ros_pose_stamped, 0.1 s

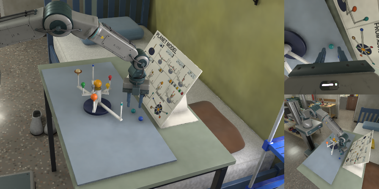R 716 -76 54, -1 0 -100, 94 -33 -1, 39. Base. Camera 327 -1138 865, 31 77 -56, 95 -31 9
pose: {position: {x: 0.7156, y: -0.0758, z: 0.0541}, orientation: {x: -0.815, y: -0.579, z: 0.003, w: 0.001}}
gripper: {position: 0.0387}
base: {forward: 0.0000, left: 0.0000, turn_left: 0.000}

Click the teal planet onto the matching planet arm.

pose: {position: {x: 0.7157, y: -0.0758, z: 0.0510}, orientation: {x: -0.815, y: -0.579, z: 0.003, w: 0.002}}
